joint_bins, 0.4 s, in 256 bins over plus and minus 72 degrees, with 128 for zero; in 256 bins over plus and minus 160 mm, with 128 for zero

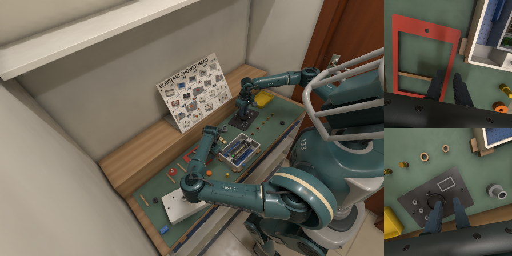R joints 87 36 -92 83 -92 85 -127, 530 -189 110, 0 1 -100, 11 99 1, 21. L joints 82 36 -95 96 -101 79 -31, 485 148 59, 6 -1 -100, -100 4 -6, 22. Torso joints 380. Base. Camera 48 534 936, 56 -38 -74, -66 -74 -13

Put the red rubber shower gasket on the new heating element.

125 130 127 116 127 126 93 50 128 128 128 128 128 128 128 50 128 128 128 128
